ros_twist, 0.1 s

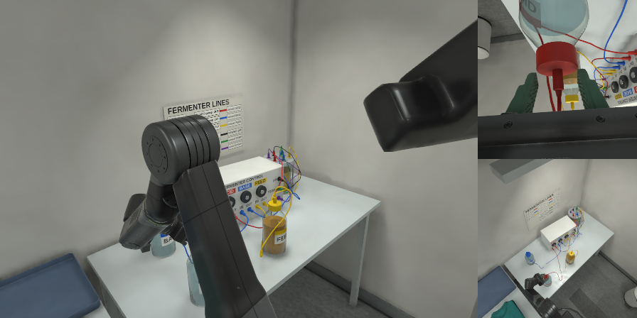R 516 -167 999, -7 -69 -72, 100 -10 0, 49. Base. Camera -147 254 1537, 69 -64 -33, -68 -73 -3

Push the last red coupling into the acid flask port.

twist: {linear: {x: 0.008, y: 0.036, z: 0.065}, angular: {x: 0.00, y: 0.00, z: 0.00}}
gripper: {position: 0.049}
cmd_vel: {linear: {x: 0.000, y: 0.000}, angular: {z: 0.00}}
